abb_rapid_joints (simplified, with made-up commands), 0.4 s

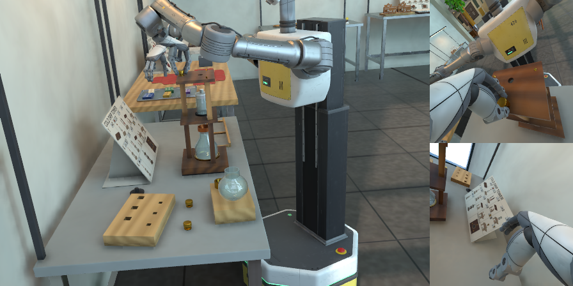R joints -35 87 50 124 99 -66 2, 441 -520 316, 0 0 -100, 92 39 0, 89, tips 10 -1 133, 26 104 135, 7 104 135, -11 44 71. L joints 102 19 -56 78 137 -104 -77, 479 -125 405, 0 0 -100, 99 16 0, 18, tips 16 -33 134, 25 -67 135, 6 -67 135, -11 -47 60. Torso joints 654. Base. Camera 1101 1451 727, -40 -85 -35, -89 45 -7
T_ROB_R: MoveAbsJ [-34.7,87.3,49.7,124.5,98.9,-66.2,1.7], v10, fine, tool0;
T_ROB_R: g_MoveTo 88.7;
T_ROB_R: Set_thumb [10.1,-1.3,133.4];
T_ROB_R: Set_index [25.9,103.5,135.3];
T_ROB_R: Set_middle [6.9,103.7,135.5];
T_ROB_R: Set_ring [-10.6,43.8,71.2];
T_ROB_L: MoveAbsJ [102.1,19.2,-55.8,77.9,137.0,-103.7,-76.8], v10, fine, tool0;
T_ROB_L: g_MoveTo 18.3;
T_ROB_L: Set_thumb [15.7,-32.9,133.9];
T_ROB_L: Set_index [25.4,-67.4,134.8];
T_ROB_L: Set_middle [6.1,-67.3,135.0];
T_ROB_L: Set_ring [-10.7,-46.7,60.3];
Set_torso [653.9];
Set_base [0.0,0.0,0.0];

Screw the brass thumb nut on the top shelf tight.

T_ROB_R: MoveAbsJ [-34.8,87.2,49.7,124.6,98.8,-66.2,1.8], v10, fine, tool0;
T_ROB_R: g_MoveTo 88.9;
T_ROB_R: Set_thumb [10.4,-1.3,133.4];
T_ROB_R: Set_index [26.3,103.6,135.3];
T_ROB_R: Set_middle [6.8,104.1,135.4];
T_ROB_R: Set_ring [-10.7,43.8,71.3];
T_ROB_L: MoveAbsJ [102.1,30.5,-60.6,92.6,133.8,-78.8,-48.4], v150, fine, tool0;
T_ROB_L: g_MoveTo 20.2;
T_ROB_L: Set_thumb [15.7,-32.3,133.3];
T_ROB_L: Set_index [25.4,-68.4,134.8];
T_ROB_L: Set_middle [6.1,-68.9,134.9];
T_ROB_L: Set_ring [-10.6,-46.0,60.7];
Set_torso [654.8];
Set_base [-0.1,-0.1,0.0];
